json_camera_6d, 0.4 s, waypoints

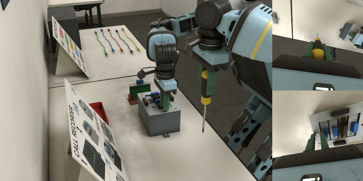R 107 56 1095, 4 88 48, -26 -46 85, 18. L 197 -9 817, 4 88 48, -26 -45 85, 29. Base. Camera 702, -4 -88 -48
{"right": {"position": [0.107, 0.056, 1.095], "rotation": [-0.965, 0.156, -0.210, -0.259, -0.455, 0.852], "gripper": 0.018}, "left": {"position": [0.197, -0.009, 0.817], "rotation": [-0.964, 0.161, -0.210, -0.261, -0.454, 0.852], "gripper": 0.029}, "base": [0.000, 0.000, 0.000]}

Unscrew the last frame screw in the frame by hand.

{"right": {"position": [0.105, 0.064, 1.096], "rotation": [-0.965, 0.154, -0.211, -0.259, -0.454, 0.853], "gripper": 0.018}, "left": {"position": [0.197, -0.009, 0.817], "rotation": [-0.964, 0.160, -0.210, -0.261, -0.454, 0.852], "gripper": 0.000}, "base": [0.000, 0.000, 0.000]}
